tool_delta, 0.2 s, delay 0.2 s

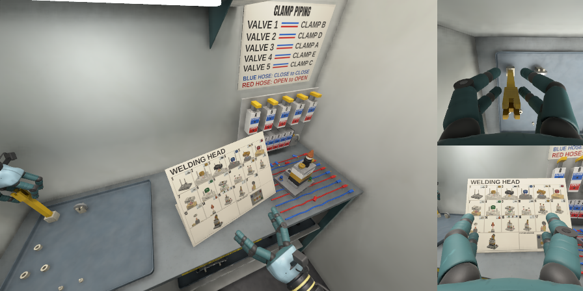R 114 462 206, -51 -7 86, 86 0 51, 112, tips 19 -66 131, 19 66 131, -19 66 131, -19 -66 131. L -670 468 318, -4 99 12, 94 0 35, 30, tips 19 24 131, 19 -23 131, -19 -23 131, -19 23 131. Base. Camera 1473, 0 62 78, 100 0 0

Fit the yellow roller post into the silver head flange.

R500500500500500500500t500500500i500500500m500500500r500500500 L500501502500500500491t500497500i500504499m500503499r500497499 B500500500
